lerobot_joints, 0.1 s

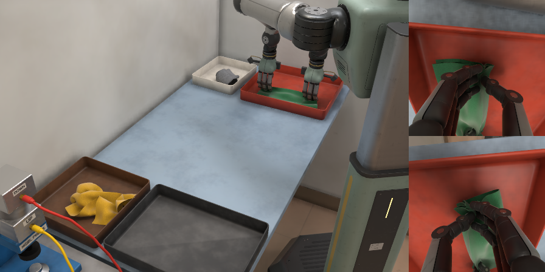R joints 93 -2 -123 87 -57 4 35, 473 40 34, 0 0 -100, -82 58 0, 0, tips 0 -12 143, 23 -3 144, 0 5 148, -23 -6 144. L joints 91 25 -123 77 -58 8 -72, 594 207 32, 0 0 -100, 82 -58 0, 2, tips 0 16 144, 23 1 145, 0 -4 148, -23 1 146. Torso joints 779. Base. Camera -1071 699 933, 82 -10 -56, -12 -99 0
{"right_j1.pos": 93.0, "right_j2.pos": -1.9, "right_j3.pos": -122.7, "right_j4.pos": 87.1, "right_j5.pos": -57.0, "right_j6.pos": 4.2, "right_j7.pos": 34.8, "right_grip.pos": 0, "right_thumb_x.pos": 0.0, "right_thumb_y.pos": -12.2, "right_thumb_z.pos": 142.9, "right_index_x.pos": 23.0, "right_index_y.pos": -3.3, "right_index_z.pos": 143.9, "right_middle_x.pos": 0.0, "right_middle_y.pos": 4.8, "right_middle_z.pos": 148.2, "right_ring_x.pos": -23.0, "right_ring_y.pos": -6.2, "right_ring_z.pos": 143.6, "left_j1.pos": 91.4, "left_j2.pos": 25.4, "left_j3.pos": -122.8, "left_j4.pos": 76.8, "left_j5.pos": -58.5, "left_j6.pos": 7.9, "left_j7.pos": -71.9, "left_grip.pos": 2, "left_thumb_x.pos": 0.0, "left_thumb_y.pos": 15.5, "left_thumb_z.pos": 144.4, "left_index_x.pos": 23.0, "left_index_y.pos": 0.5, "left_index_z.pos": 144.6, "left_middle_x.pos": 0.0, "left_middle_y.pos": -4.2, "left_middle_z.pos": 147.6, "left_ring_x.pos": -23.0, "left_ring_y.pos": 1.2, "left_ring_z.pos": 145.7, "t1.pos": 779.0, "forward.pos": 0.0, "left.pos": 0.0, "turn_left.pos": 0.0}

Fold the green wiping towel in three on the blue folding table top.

{"right_j1.pos": 93.6, "right_j2.pos": -1.1, "right_j3.pos": -122.4, "right_j4.pos": 87.9, "right_j5.pos": -57.4, "right_j6.pos": 4.4, "right_j7.pos": 34.9, "right_grip.pos": 0, "right_thumb_x.pos": 0.0, "right_thumb_y.pos": -3.0, "right_thumb_z.pos": 138.4, "right_index_x.pos": 23.0, "right_index_y.pos": -4.9, "right_index_z.pos": 143.1, "right_middle_x.pos": 0.0, "right_middle_y.pos": -7.0, "right_middle_z.pos": 143.1, "right_ring_x.pos": -23.0, "right_ring_y.pos": -6.3, "right_ring_z.pos": 143.3, "left_j1.pos": 91.6, "left_j2.pos": 25.2, "left_j3.pos": -122.7, "left_j4.pos": 76.7, "left_j5.pos": -58.7, "left_j6.pos": 8.1, "left_j7.pos": -72.1, "left_grip.pos": 0, "left_thumb_x.pos": 0.0, "left_thumb_y.pos": 2.2, "left_thumb_z.pos": 138.7, "left_index_x.pos": 23.0, "left_index_y.pos": 4.2, "left_index_z.pos": 142.8, "left_middle_x.pos": 0.0, "left_middle_y.pos": 5.9, "left_middle_z.pos": 142.9, "left_ring_x.pos": -23.0, "left_ring_y.pos": 5.7, "left_ring_z.pos": 142.5, "t1.pos": 779.0, "forward.pos": 0.0, "left.pos": 0.0, "turn_left.pos": 0.0}
